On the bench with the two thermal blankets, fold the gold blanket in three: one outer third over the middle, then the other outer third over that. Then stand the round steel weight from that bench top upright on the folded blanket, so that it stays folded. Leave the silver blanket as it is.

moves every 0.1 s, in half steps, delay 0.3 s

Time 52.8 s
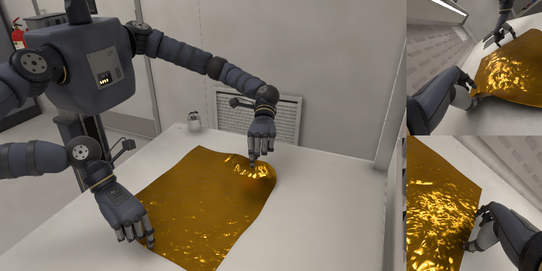C530 R451631367501600500576499435049t515502625i515590625m506544575r490540566l479539560e353573368 L527623419486589456527546585010t515471625i515436625m507456574r490460566l479461560e508588529

Rt500501500 L506502498t500495499i501506499
L502502503t501486495i502516495m500500498r500500498l500500498
L502502506t500497501i500503501m500500501r500500501l499500500
L502502506i500499502m500500501r500500501l500500501
L502504506t501495498i501505498m499500500r500500501l501500500
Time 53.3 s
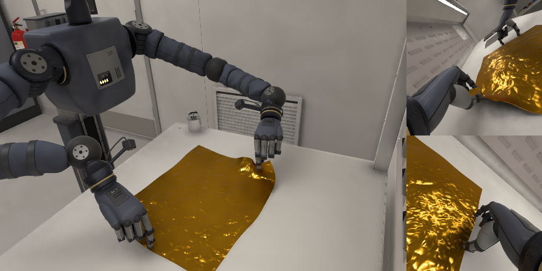C530 R451631367501600500576499435049t515503624i515590625m506544575r490540566l479539560e353573368 L530623417486589456527546585000t515462623i516445624m507456573r490460565l479461559e507587526

L501504504t502478491i504523490m500500497r500500497l501499498
L500502503t504468483i506532482l501500497
Lt500492498i501507498m500500501r499500500l500500501
Lt502479492i503519491m500500499r500500499l500500499
Rt500501499 Lt504468483i506530482m500500497r500500497l500500498
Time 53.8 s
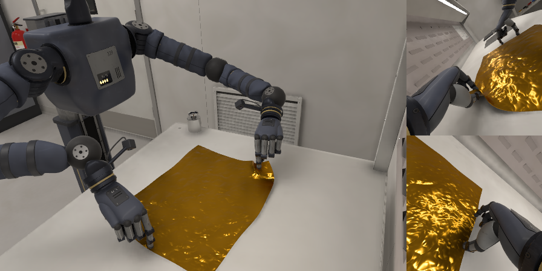C530 R451631367501600500576499435049t515503624i515590625m506544575r490540566l479539560e353573368 L530624418486589456527546585000t516461623i517447625m506456572r490460564l479461558e507588527

Lt504467483r500500497
Lm500500497r500500497l501499498
Lm500500497r500500497l501499498
R499506498 Lm500500497l500499498
Rt501501501 Lm500500497r500499497l500500498
L506490495503498500500m500500497l500500498
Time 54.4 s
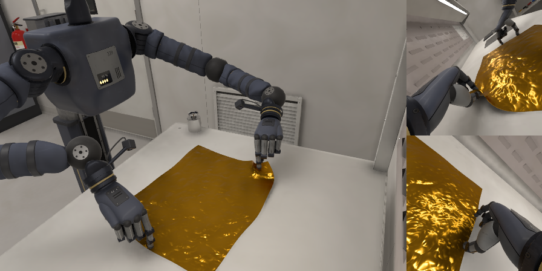C530 R451631367501600500576499435049t515503623i515590625m506544575r490540566l479539560e353573368 L530624418486589456527546585000t516460624i516446625m506456569r490460561l479460555e507588527

L516472488509494498500m500500497r500499498l500499498e513464487
L517456476516492495500m500499498
L511446466519490492500m500499498r500499499
L500446454521488491500l500499499
Rt502501500 L488450446521488488500r499499499
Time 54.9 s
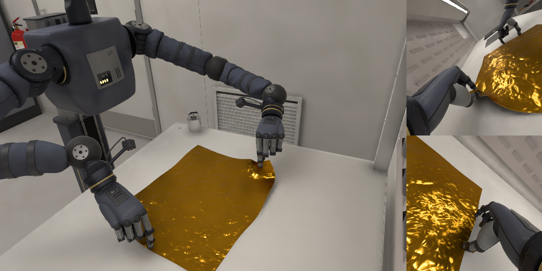C530 R451631367501600500576499435049t515503624i515590625m506544575r490540566l479539560e353573368 L532622417487590459525543587000t516460624i516446625m506456564r490459557l479459552e508585526

L476462440520492487500r499499499
L467476439517494486500
L465486443514494486500r500499500e484456441
Rt502501501 L470492452511496488500
L480494468509498493500
